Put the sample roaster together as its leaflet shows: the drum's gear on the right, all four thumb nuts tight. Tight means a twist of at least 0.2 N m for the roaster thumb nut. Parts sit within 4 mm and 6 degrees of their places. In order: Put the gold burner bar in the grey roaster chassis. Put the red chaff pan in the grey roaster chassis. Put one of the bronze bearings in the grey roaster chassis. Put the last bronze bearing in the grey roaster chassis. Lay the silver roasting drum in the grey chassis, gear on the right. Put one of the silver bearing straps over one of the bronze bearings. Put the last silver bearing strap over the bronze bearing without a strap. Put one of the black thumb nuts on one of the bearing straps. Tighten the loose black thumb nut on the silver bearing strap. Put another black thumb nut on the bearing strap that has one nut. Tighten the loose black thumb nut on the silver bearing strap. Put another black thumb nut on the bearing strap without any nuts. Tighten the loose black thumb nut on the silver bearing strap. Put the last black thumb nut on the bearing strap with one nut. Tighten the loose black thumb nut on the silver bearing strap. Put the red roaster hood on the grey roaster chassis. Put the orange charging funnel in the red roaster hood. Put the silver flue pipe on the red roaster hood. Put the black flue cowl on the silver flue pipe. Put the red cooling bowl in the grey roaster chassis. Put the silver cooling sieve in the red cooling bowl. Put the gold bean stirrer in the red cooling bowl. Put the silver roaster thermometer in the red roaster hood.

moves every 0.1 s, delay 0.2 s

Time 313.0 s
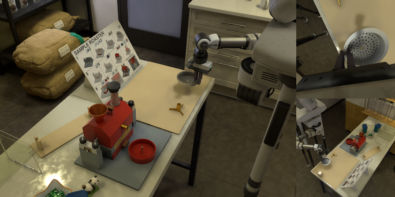C538 R563714558500600501416500554009e653659557

R466485448500498500500
R466486446
R467485446499499501500
R468485446499498501500
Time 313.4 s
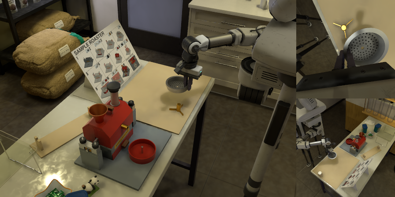C538 R548707537501600501414500552009e632653567

R468486446
R470486444500499500500
R472486443500498500500
R474486443
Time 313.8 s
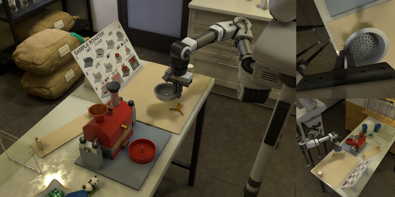C538 R533701513500600500413500550009e603644570

R476486444499499501500e437492477
R477485444499498501500e436501473
R477484443e440495467
R479484442500499501500e444492462
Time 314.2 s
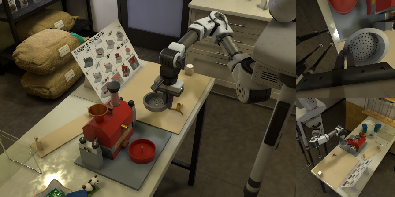C538 R521695488501600500412500548009e574636562

R482486444500498501500e447501460
R484492451e457503463
R487501461e469500469
R492519476
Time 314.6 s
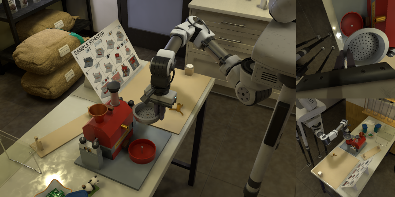C538 R512688463500600500411500546009e548635546

R497536490
R498544498
R499543500
R500532500
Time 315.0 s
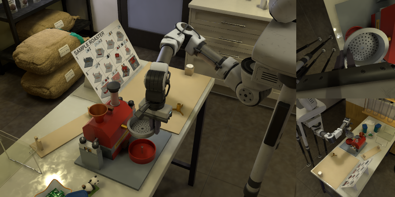C538 R508696451500600500411500545009e538638537

R500521500
R500514500
R500511499
R500510499
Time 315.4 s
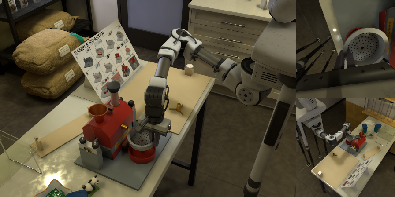C538 R508710451500600500411500545009e535644537

R500508500
R500504500
hold
hold
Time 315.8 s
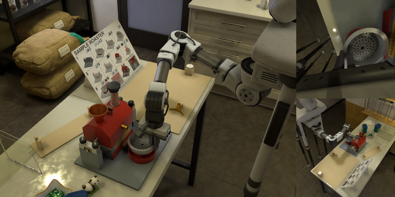C538 R508715451500600500411500545009e535647537

R500500501501500500500
R499501502
R499504501
R500506500
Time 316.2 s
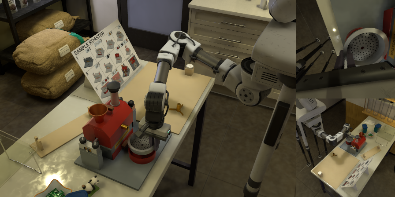C538 R508715451500600500411500545009e534647537

R500507500
R500509500
R500513500
R500515500
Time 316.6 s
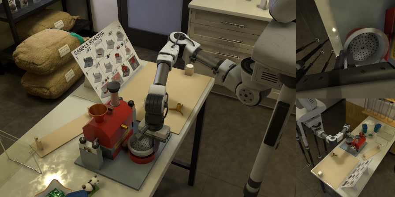C538 R508718452500600501411500545009e534648537

R499513500500500501500
R500509500
R500504500
R500501500
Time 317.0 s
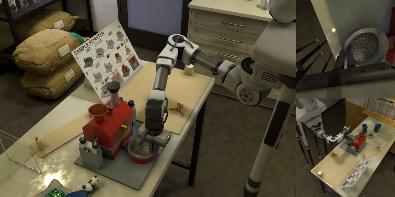C538 R508724452500600501411499545009e533650537

hold
hold
R500501500500500500518
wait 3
R500500500
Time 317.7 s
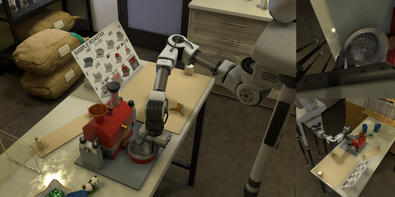C538 R508725451499600501411499545009e533651537

hold
hold
hold
R500493500
R501485501
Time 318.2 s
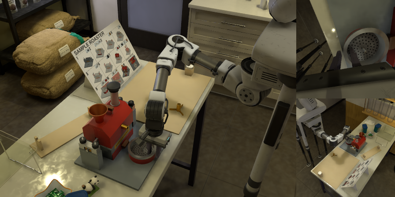C538 R508725451499600501411499545027e533651537

R502479505
R504477513500499500500
R511480529500498500500
R518486545500498499509
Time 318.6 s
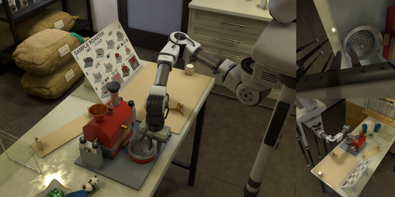C538 R508718453499600501411499545027e535648538

R522490555500498499500e549501543
R523493558500497500500
R523496557500497500500
R523498557500497499500
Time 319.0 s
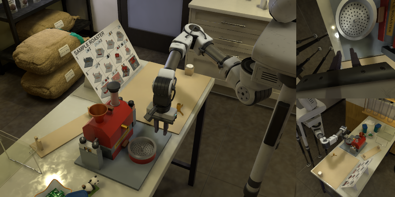C538 R516712473500600500409500542027e551645552

R524499558500497499500
R526499558500497500500
R525501557501497500500
R523505555501497499500
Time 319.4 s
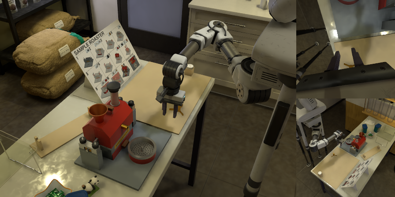C538 R527711498499600499407500538036e580648567

R521509550
R518513543500498500500
R512514528
R505512514
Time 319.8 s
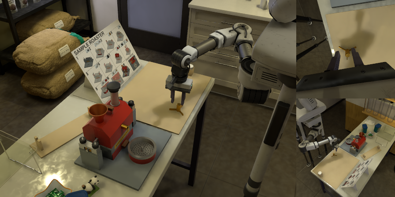C538 R537714521500600500406500534036e610653571

R501507505501500499500e500505500
hold
hold
hold
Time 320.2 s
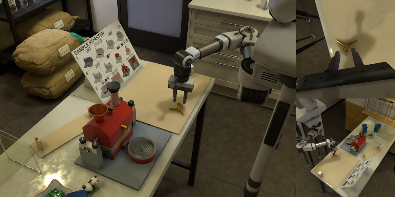C538 R540718527500600500406500533036e619657570

R498504500
R497510500
R497515500
R499518500
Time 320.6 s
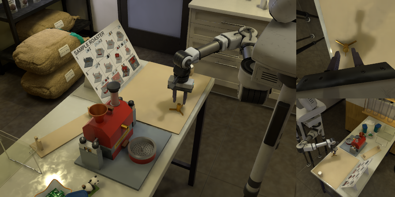C538 R539719527500600500406500533036e618658571

R500516500500500501500
R499511500
R500506500
R500502500
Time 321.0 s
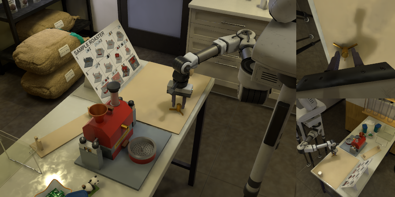C538 R539726527500600500406500533036e617661571

hold
R500499500500500500464
R500500500
hold
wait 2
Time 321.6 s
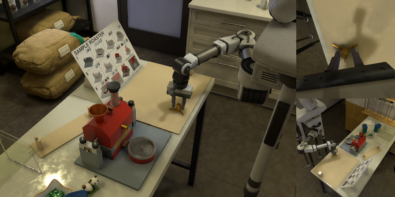C538 R539727527499600500406499533036e618662571

hold
hold
hold
hold
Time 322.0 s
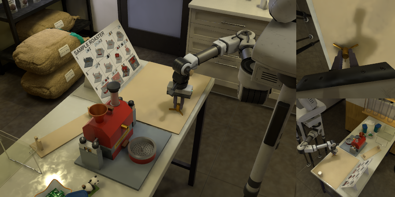C538 R539727527499600500406499533019e617662571

hold
R500492500
R498483498
R494474492500501500500
R489467483500503500500
R480468469500505500500
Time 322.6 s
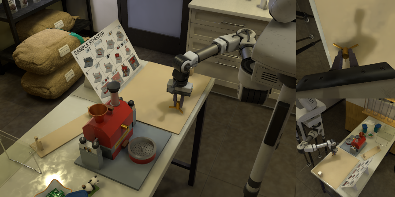C538 R538722526499600500406499533019e617660571

R473473458500507499500
R470477451500508499500
R470478449500508500500
R470478448499508501500
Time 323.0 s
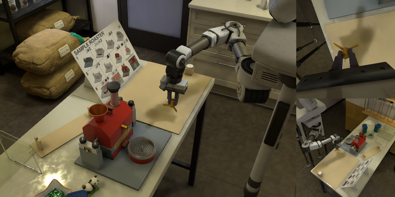C538 R528709511500600500409500542019e600651571

R468477448499508501500
R468478448500508500500
R470478447500508500500
R470478448500508501500e451486464
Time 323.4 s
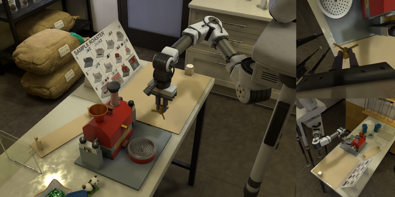C538 R514699489500600500415500553019e572641563

R470479451500508501500e451502464
R473485457499507500500e458506466
R478493464499506500500e469501470
R486510477500504501500
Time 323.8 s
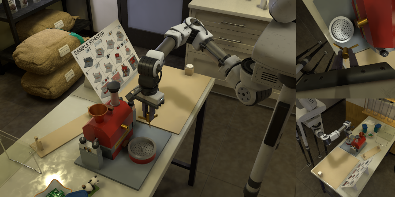C538 R501690467500600500422500562019e548636547

R493529489
R497542496
R499545497
R500536498
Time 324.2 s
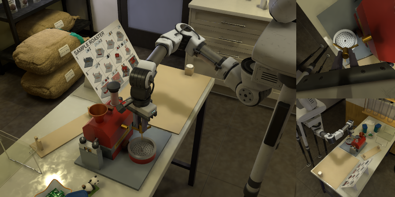C538 R495698458500600500425500566019e538638538

R501524499500500500500
R501515500
R501510500
R500505501
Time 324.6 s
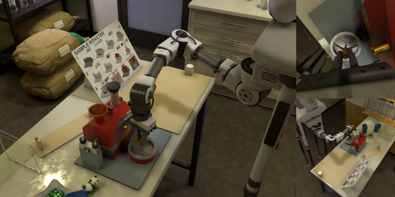C538 R496712457500600500425500566019e535645538

hold
hold
hold
R501501500
R501502500
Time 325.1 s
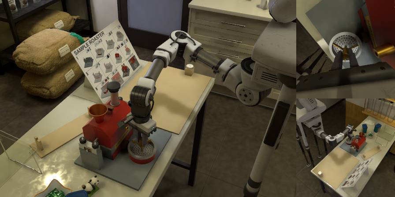C538 R496714457500600500425500566019e535647538

R501504500
R500507500
R500512500
R500515501
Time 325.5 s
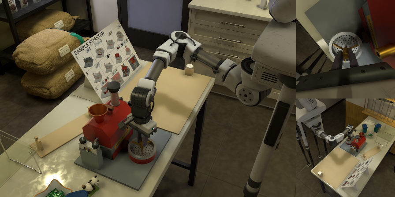C538 R496715457500600500425500566019e535647538

R499514501
R499509500
R500505500
hold
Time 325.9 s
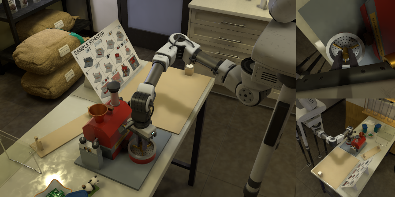C538 R496721458500600500425500566019e535650538

hold
R500500500501500500518
hold
hold
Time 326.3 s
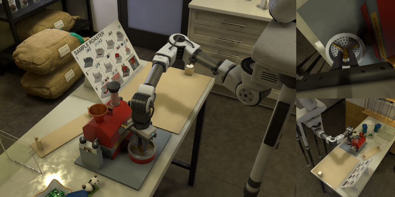C538 R496722457500600500425500566019e534651538

hold
hold
hold
hold
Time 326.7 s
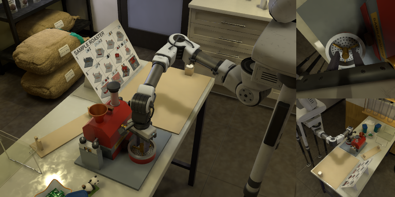C538 R496722458500600501425499566037e534650538

hold
R499494500
R500487502
R507483510500502500500
R516483519501505499520
R525485532503509497500
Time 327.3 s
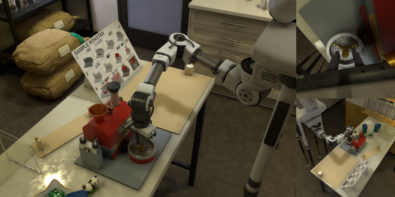C538 R496719458500600501425499566037e535649538

R532488542503512496500
R535491549503514496500
R537493552504514495500
R536495553504514494500e550495531
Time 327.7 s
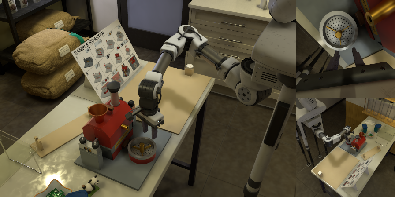C538 R506713471503600503434500575047e546643548

R534498554503515494500
R532500555503515495500
R532500556503515495500
R530499555502514494500
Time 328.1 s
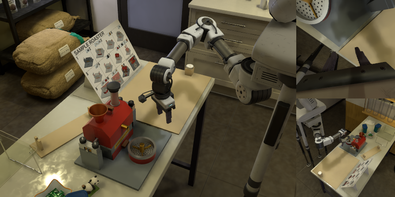C538 R522710493511599506452500588057e569641561

R528498555502514494500
R527498556502515494500
R527498556502515494500
R524498556501515494500
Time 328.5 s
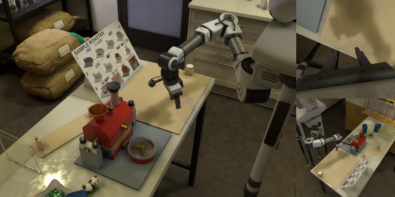C538 R535710517520598506472500596057e594639568

R522498557501514494500
R521498558501514494500
R519498558501515494500e522503497
R517498558500515494500
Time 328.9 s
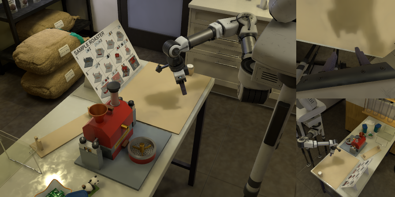C538 R546709542530595501494501600057e614639567

R516498559500514494500
R514499560500514494500
R512500559499514494500
R510502558499514494500
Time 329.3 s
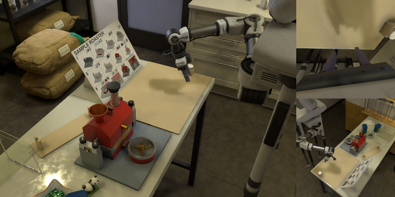C538 R555708567537592493517501599057e622640566

R508504556499513494500e479499503
R507507551499512495500e475500504
R505509544500510496500
R502512530500506498500
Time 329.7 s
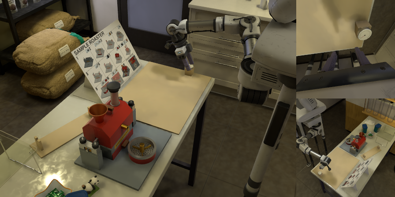C538 R560709592543588482537501593057e617642568

R500512516500503499500e488505502
R499508506
hold
hold
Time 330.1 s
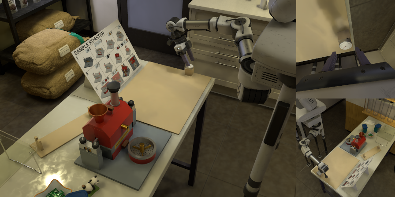C538 R562713605544586475548501588057e609645569

R499500500501500500500
hold
R500500500
R500501500
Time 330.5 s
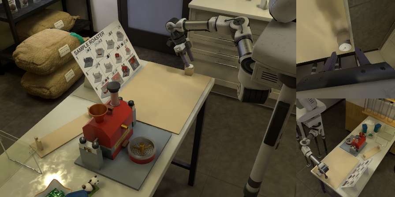C538 R562714606544587476548500588057e609645569

R501507501
R501513501
R501516501
R501515501
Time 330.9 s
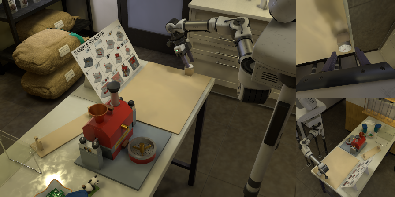C538 R562716606544587476548500588057e609645570

R500509500
hold
R500500500
R500500500500500500460
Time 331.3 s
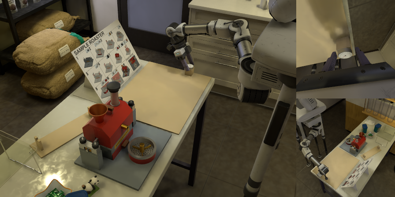C538 R562721606544587476548500588057e609648570

R500500500500500500460
R500500500500500500460
R500500500500500500460
R501500501500500500490
R501500501500500500490
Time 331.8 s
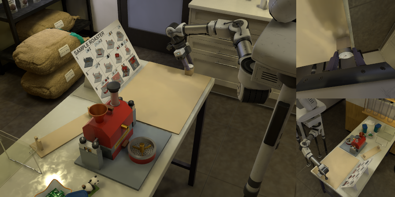C538 R562721606544587476548500588041e609648570

R501500501500500500490
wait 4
R501493501
R501486501
R500479500
R500475500
R500474500
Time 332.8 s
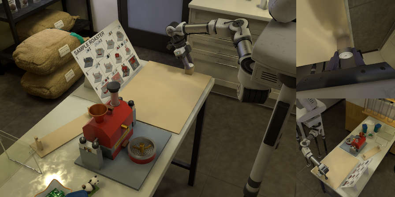C538 R562719606544587476547500588040e609647570

R500473500
R499472499
R495473497499501502500
R481475489501500505500
